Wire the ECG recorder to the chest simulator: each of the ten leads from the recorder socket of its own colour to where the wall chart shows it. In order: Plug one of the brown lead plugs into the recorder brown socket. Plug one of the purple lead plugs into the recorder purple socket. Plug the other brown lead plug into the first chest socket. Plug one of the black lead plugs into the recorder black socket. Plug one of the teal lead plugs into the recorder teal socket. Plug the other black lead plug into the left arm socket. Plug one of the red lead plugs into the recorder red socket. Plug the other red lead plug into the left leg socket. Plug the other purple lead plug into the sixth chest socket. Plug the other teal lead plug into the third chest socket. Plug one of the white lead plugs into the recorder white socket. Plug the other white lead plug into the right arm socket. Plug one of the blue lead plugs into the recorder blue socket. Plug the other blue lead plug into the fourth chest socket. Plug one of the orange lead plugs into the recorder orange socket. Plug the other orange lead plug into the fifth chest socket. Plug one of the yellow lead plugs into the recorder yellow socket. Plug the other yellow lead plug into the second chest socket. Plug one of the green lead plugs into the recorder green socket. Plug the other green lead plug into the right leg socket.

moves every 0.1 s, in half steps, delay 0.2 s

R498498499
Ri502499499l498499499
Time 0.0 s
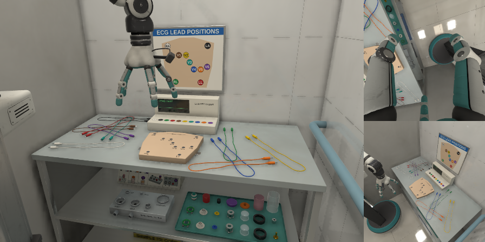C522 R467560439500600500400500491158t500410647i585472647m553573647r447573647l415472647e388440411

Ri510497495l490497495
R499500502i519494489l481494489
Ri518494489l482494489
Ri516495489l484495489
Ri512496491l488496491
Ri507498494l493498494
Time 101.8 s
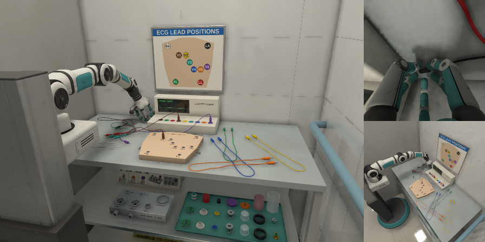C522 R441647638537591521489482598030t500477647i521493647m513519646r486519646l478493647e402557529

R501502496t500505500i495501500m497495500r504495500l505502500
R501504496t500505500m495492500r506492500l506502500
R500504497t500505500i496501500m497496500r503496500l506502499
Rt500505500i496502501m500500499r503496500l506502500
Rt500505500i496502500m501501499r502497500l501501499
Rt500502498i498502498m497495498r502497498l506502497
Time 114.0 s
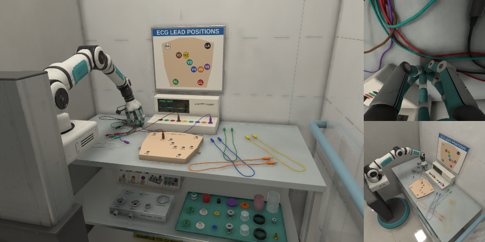C522 R429648614529596496524497597002t500487645i514493645m505508646r495501643l480495648e399539527

Rt500505496i491505494m494490492r507496494l516504490
Rt500495499i501501498m503502497r498509500l505500495
Rt500486502i510498502m510513501r490520503l496497499
Rt500484503i512498502m511515501r488521504l493497499
Ri512497503l492497501
Rt500496501l495498501
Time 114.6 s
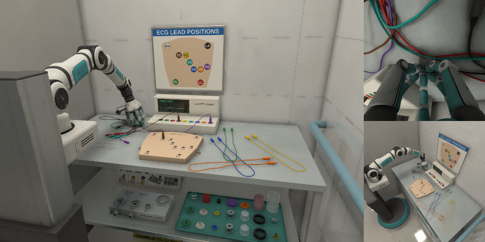C522 R428648614529596496524497597026t500476646i521493645m512516645r489515645l478493646e399539527

Ri507498502m502502501r498503501
Ri506498502
Ri506498502
R500498497i507498502
R498486496500504503500
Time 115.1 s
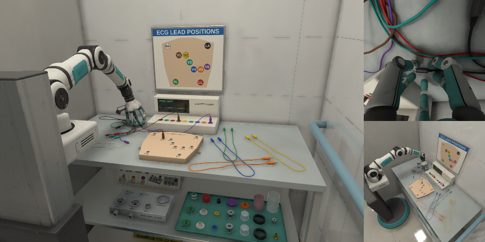C522 R429648614529596496524497597040t500472647i525492646m517523647r483522647l473491647e399539527

R495472496502508504500
R500462494503522508500i502500501
R501460493504538514500i497501500
R503464490506546518500i496501499
R502468489507546519500
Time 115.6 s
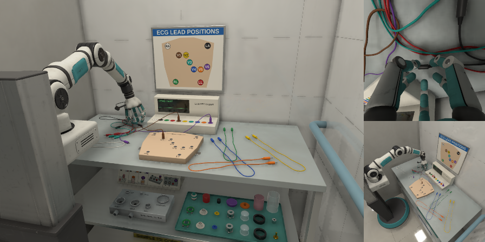C522 R428642613522597494539497592040t500472647i530490648m517523647r483522647l473491647e400535526

R502468489510548519500
R500468487511548518500
R500468487511542515500
R501472490511534512500
R501482493506522508500
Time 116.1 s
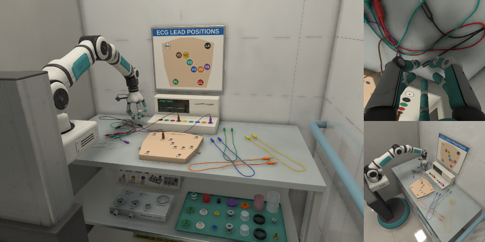C522 R427634610503600497574500567040t500472647i527491647m517523647r483522647l473491647e405527522

hold
hold
hold
hold
Rt500494502i508497503m503505502r496505502l491498503
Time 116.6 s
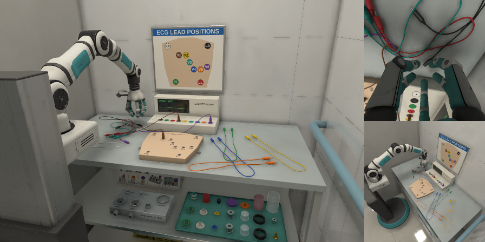C522 R427632610500600499580501559040t500472647i527491647m517523647r483522647l473491647e406524521

Rt500476505i527491506m514520505r486520505l471491505
Rt500457504i563480497m525535504r474536504l435479495
Rt500451499i569478487m528538500r473538500l432478487
Rt500461495i553483483m525534495r476534495l443482479
Rt500478495i527491486l470490483
Rt500490497i512496491r492511496l485495489
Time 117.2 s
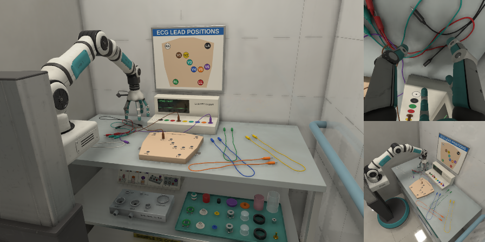C522 R427632610500600499580501559140t500420650i596469642m545562650r455562651l402468641e406524521

Ri507498494
Rt500501500i507498494m500501499r499501499l497499497
Rt500511500m498497500r502497500
Rt500513500m496494500r504494500
Rt500511500m494492500r506492500
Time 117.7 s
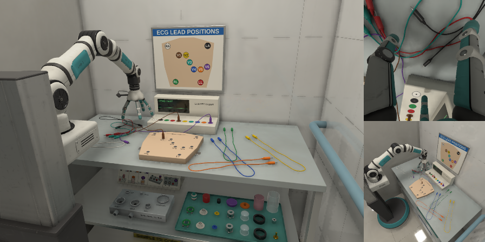C522 R427632610500600499580501560158t500413647i610465632m552572647r448572647l389464631e406524521

Rt500507499m494491499r506491499
Rt500505499m494492499r506491499
Rt500504500m494492500r506491500
Rt500504500m494492500r506492500
Rt500505500m493491500r507491500
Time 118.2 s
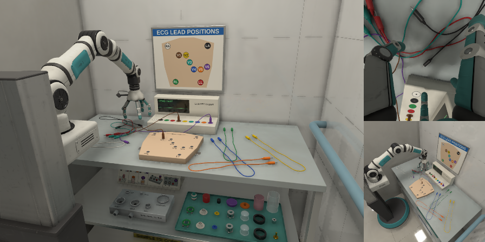C522 R427632610500600499580501560129t500428646i612464630m543559646r457558646l390464631e406524521

Rt500507500m493491500r507491500
Rt500508500m493491500r507490500
Rt500508500m493490500r507490500
Rt500507500m493490500r507490500
Rt500507500m493490500r507490500
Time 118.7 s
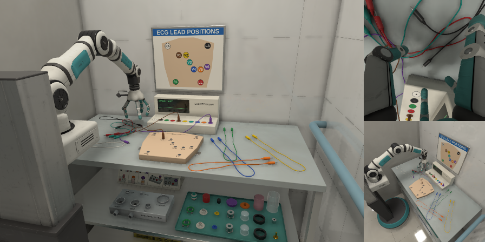C522 R427632610500600499580501560101t500437647i612464630m533546647r467545647l390464631e406524521

Rt500508500m493490497r507490496
Rt500509500m493490493r507490492
Rt500510500m493491489r507491489
Rt500511499m494491489r506492490
Rt500511494m494492492r503496494
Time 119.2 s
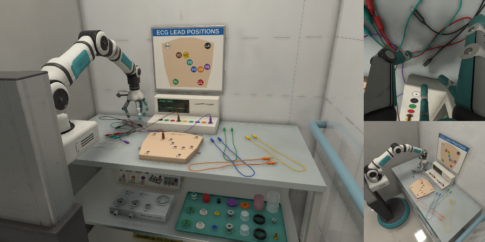C522 R427632610500600499580501560067t500450647i612464630m522530640r478530639l390464631e406524521

Rt500511490m498497496r502497496
Rt500511488m498497499r502497499
Rt500511491r502497499
Rt500507498m498497499r502497499
Rt500496504m500499500r500499500
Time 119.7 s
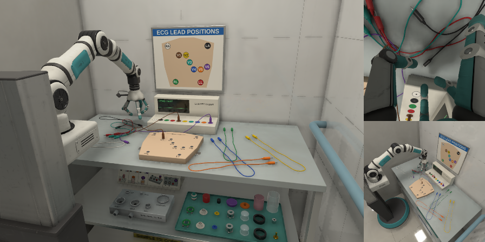C522 R427632610500600499580501560044t500468634i612464630m517523633r483524633l390464631e406524521

Rt500497500r501500500
Rt500502497
Rt500503496m499499499r501499499
Rt500507496i498500502m496495497r504494497l500500499
Rt500500499i500500499m500501500r499500500l498499498
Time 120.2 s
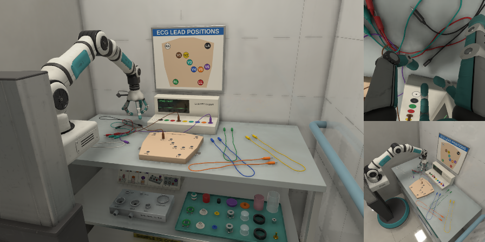C522 R427632610500600499580501560041t500470633i612464630m517522633r484523632l389464631e406524521

Rt500501500r499501501l497499497
R501498498l497499498
Rm501501501l497499497
R501500498i501500500
R501500498i500500501
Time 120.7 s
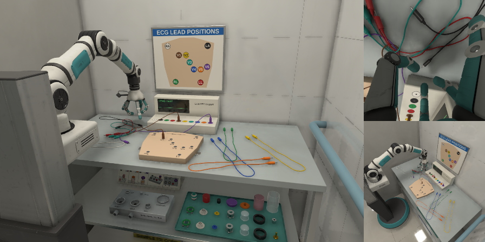C522 R427632610500600499580501560040t500471632i612464629m516523632r484522632l389464631e406524521

R501500498i500500501
R501502498
R501504498
R503504500
R504506501
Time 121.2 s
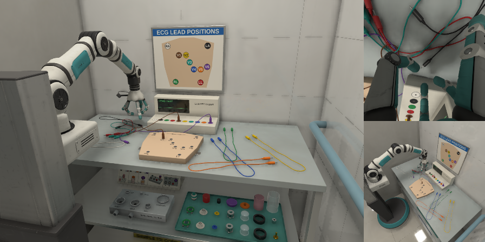C522 R427633610500600499580501560040t500472632i612464630m517523633r484522632l387463629e406525521

R504508501
R504508501
R504508501
R506512502
R506516502
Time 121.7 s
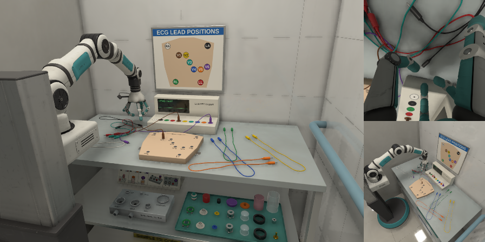C522 R428635611500600499580501559040t500472632i612464630m517523633r484522632l387463629e407528522

R507518504
R509518505
R509520505
R506514505
hold
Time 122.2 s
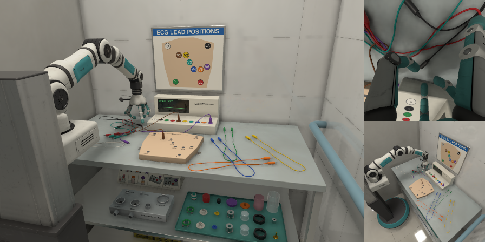C522 R430640613500600499580501560040t500472632i612464630m517523633r484522632l387463629e408533524

hold
hold
hold
R498522496501488498500t500503500m498498500r501498500
R497542497501478498500t500505500m497496500r503496500
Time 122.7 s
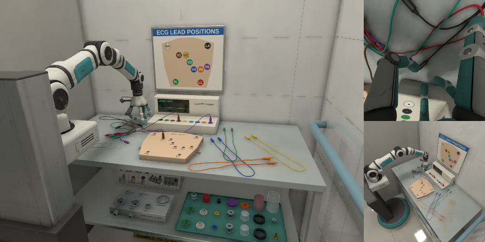C522 R430641614500600499580501560040t500472632i612464630m517523633r484522632l387463629e408535524

R494550498500478500500m497496500
R496542499502482501500t500504500m497496500r503496500
R500532497t500504500m497497500r503497500
R503520497t500500499m499499499r501499499
R500510497t500505497i499500501m497495497r503496497l504501503
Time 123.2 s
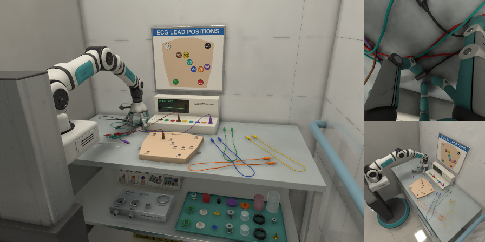C522 R429653614500600500570500572028t500478632i612464630m513518633r487518633l387463629e408541526

Rt500502500i501500499m500499500r500499500l501500500
Rt500502500m499498500r501498500l501500501
Rt500504498i498501502m497497498r503496498l503501503
Rt500507496i495502505m496494496r504494496l505502504
Rt500509495i492502506m495493495r506493495l506502505
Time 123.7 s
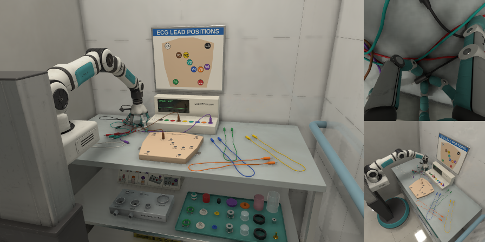C522 R429654614500600500570500572020t500481631i611464631m511514631r489515631l388464630e408542526

Rt500507496i492502507m495494496r505494496
Rt500506497i494502505m496495497r504495497l506502505
Ri494502505m496495497r503494497
Rt500506497m496494497l506502505
Rt500507496r504494496
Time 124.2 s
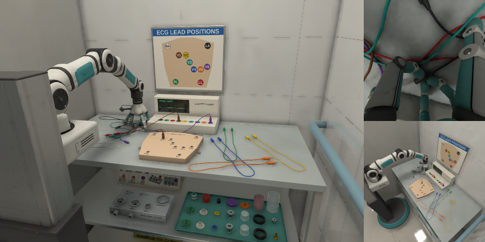C522 R429653614499600500570500572010t500487629i609465633m507510629r493511629l390465631e408542526

Rr504493496
Rt500508495m495494495
Rm495493495l506502505
hold
Rt500508495r505493494
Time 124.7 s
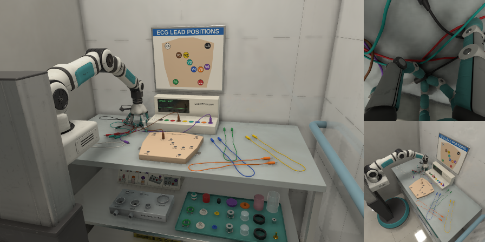C522 R429653614499600500570500572009t500487630i609465633m507510630r493510631l390465632e408542526

hold
R501498498500500500500
hold
Rt500509494i494502505m495492494r505492494l506501505
hold
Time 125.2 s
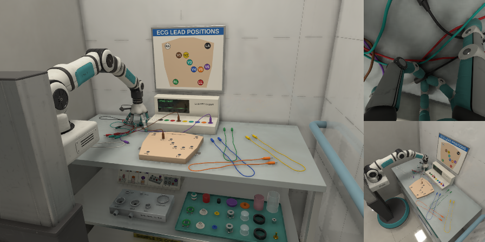C522 R429653614499600499570501572009t500487630i607465634m507510631r493510631l392465633e408542526

R500498497500500500500i494502505l506502505
Ri493502505l506502505
hold
Rl506502505
Ri495502504l507502505
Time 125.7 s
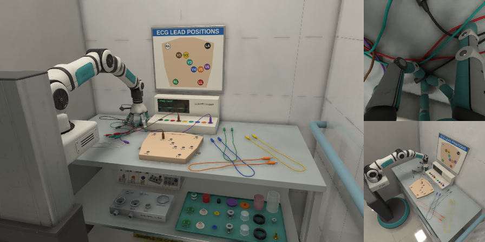C522 R429653614499600499570501572009t500487631i604467637m507510631r493510632l393466635e408542526

Ri495501503
Rt500506495i498501502m496494495r503494495l503500502
Rt500500499i504498496m500500499r499500498l496498497
R501504498t500494502i504498497m504505501r495505501l494498495
Rt500492502i510497492m505507501r495506501
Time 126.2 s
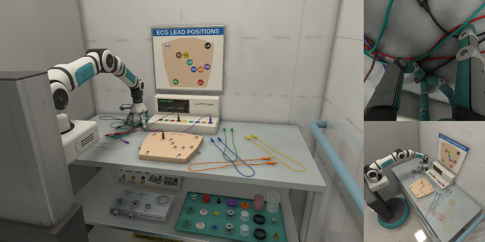C522 R429652614499600499570501572009t500487631i603467637m507510631r493510631l396466637e408543526

Rt500492502i509497492m505507502r495506502l495498495
Rt500497501m503503501r498503501l494498494
Ri503499497l493498493
Ri500500499l493498493
R503496497l494498495
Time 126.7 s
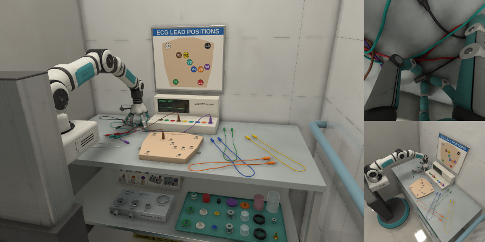C522 R429653614499600499570501572025t500479633i613463629m512517632r488516633l391465633e408543526

R503494497501500498500
R501494496i501500500l498499498
Ri500500501
Ri500500501l501500501
R501498498
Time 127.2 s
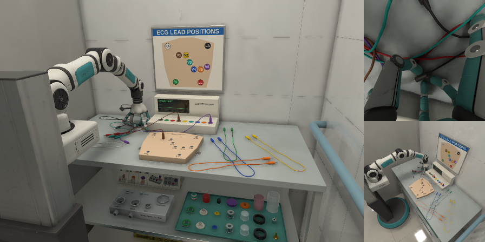C522 R429652614500600500570500572025t500479633i614463628m512517632r488517633l386463628e408541526

hold
R504500495502502501500
R505502494502506501500
R505504494500506500500
R503506497
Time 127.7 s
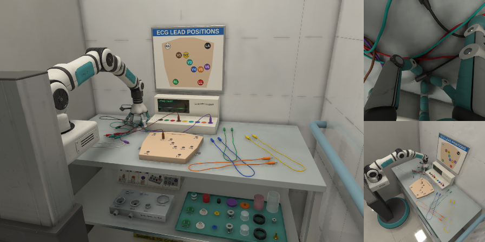C522 R430653613500600500571500570025t500479633i612464630m512517632r488517633l387463629e408541526

R501504498500502500500
hold
hold
Rt500502500m498499500r501498500
Rt500505500m497497500r503496500
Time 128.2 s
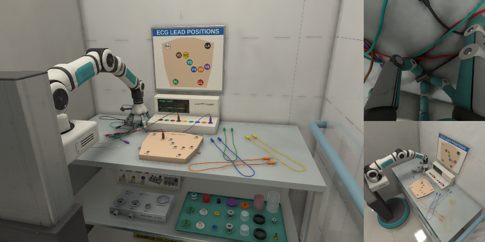C522 R430653613500600500573500569024t500480632i612464630m512516632r488516632l387463629e408542526

hold
Rt500504501m498497501r503497501
Rt500504501m498497501r503497501
Rt500504501m498497501r503497501
Rt500499500m497496500r499501500
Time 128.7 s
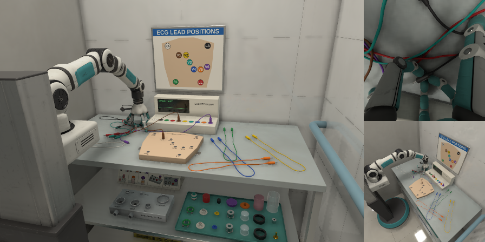C522 R430653613500600500573500569014t500486633i612464630m509513632r491512632l387463629e408542526

Rt500503497m498497497r502497497l501501501
Rt500508493i497501502m496494494r504494494l504501504
Rt500512491i494502505m495493492r507491492l506502505
Ri492502506m495493494r505491493l506502505
R501496496i493502505r505491493l506502505
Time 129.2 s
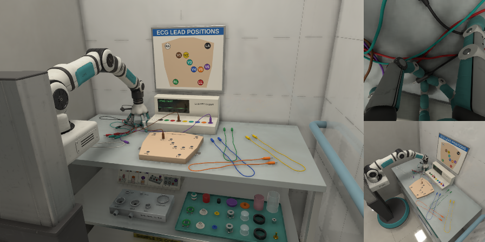C522 R430654613500600500573500569010t500487631i609465633m507511631r493511631l390464632e408542526

R501482496i494502505m495492494l506502505
R501456496i495502504l506502505
R501418496l506502505
R500386494504496498500l506502504
R497368485508488499500
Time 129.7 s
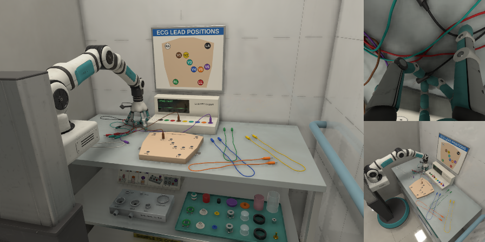C522 R430644613500600500573500569009t500487631i600468640m507511631r493511631l397467638e408535524

R495374475516476500500i499500501l502501501
R496408470527462502500l503501502
R499440473536452504500i499500500l504501502
R510456513538450509500
R522460566536452513500
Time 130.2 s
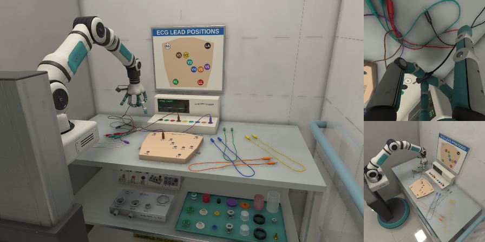C522 R429618608496598520552485584009t500487631i598468641m507511631r493511631l403469642e407507510

R533472594531460513500l503501501
R538478594524468512500l504501502
R541486572516478509500
R545496546509488505500l503501501
R533500523506496502500
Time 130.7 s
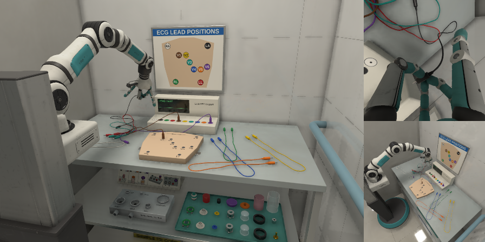C522 R436610630477589538524467591009t500487631i595469643m507511631r493511631l409470644e416520515

R516500506
hold
hold
hold
hold
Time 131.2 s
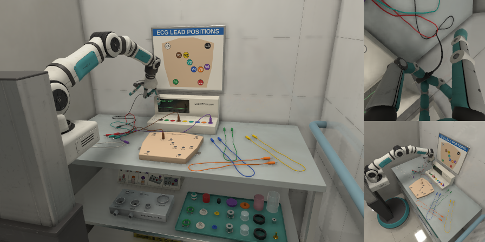C522 R440611633475588540523465591009t500487631i594469643m507511631r493511631l411471645e419526517

hold
R498498499
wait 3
Ri504499497r497504500l491497495
Rl489497494
Rr496505502l489497494
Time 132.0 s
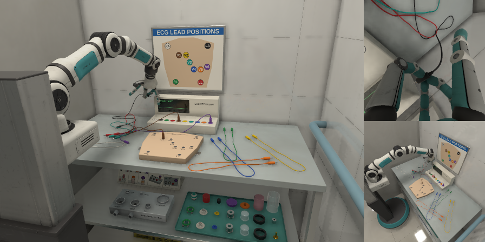C522 R440611633475588540523466591010t500488631i594469644m507511631r493511631l410470644e419526517

R500498497m496491493r496503504l490497494
Rt500507494i504498497m496490492r499497502l492497494
Rt500507495r501495501l494498495
Rr502495501l495498495
Rm496489491r503496500l494498494
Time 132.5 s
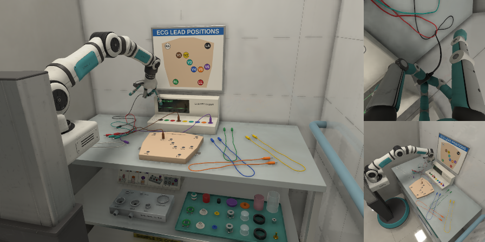C522 R440611633475588540523466591012t500490630i593469644m507513632r489515635l395466635e419526517

hold
hold
R509502492
R519504487
R522504487498500499500
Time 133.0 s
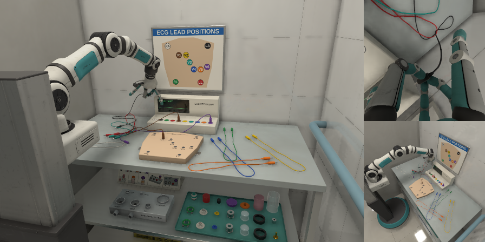C522 R441611633475588540523465591011t500490630i593469644m507512632r490514636l391464631e419526517

R516500490498502496500
R511494491498502490500
R508488491498504487500
R507488492498506487500
R508488494498504487500
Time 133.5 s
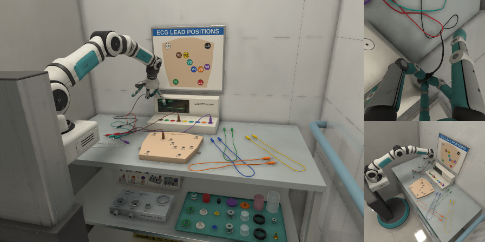C522 R445611631481590539523466591011t500490630i593469644m507512632r491515637l391464631e419524516

R509490492496504489500
R509490492496506489500
R511492494498506487500
R511494494498504487500
R511492494496504486500
